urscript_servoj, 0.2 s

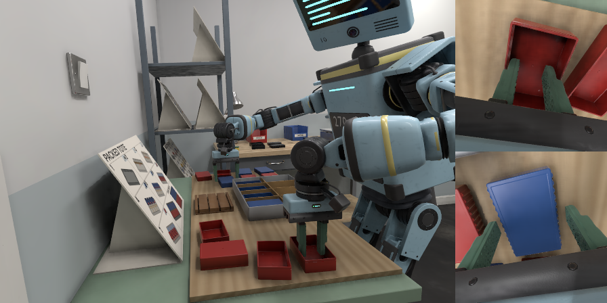R joints 83 37 -79 85 -107 87 -48, 525 -224 41, 0 0 -100, 100 9 0, 83. L joints 71 72 -73 111 -105 79 -52, 395 392 34, 0 0 -100, 100 -1 0, 30. Torso joints 490. Base. Camera 610 909 344, -8 -98 -16, -99 9 -5
servoj([1.4524, 0.6409, -1.3787, 1.4796, -1.8598, 1.5143, -0.8429]) # right
rq_move(63) # right
servoj([1.2343, 1.2486, -1.2798, 1.9291, -1.8309, 1.3854, -0.9050]) # left
rq_move(185) # left
set_torso([0.490])
set_base([0.000, 0.000, 0.0000])

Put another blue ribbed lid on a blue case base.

servoj([1.4511, 0.6403, -1.3793, 1.4782, -1.8607, 1.5125, -0.8434]) # right
rq_move(114) # right
servoj([1.2328, 1.2473, -1.2806, 1.9275, -1.8327, 1.3840, -0.9051]) # left
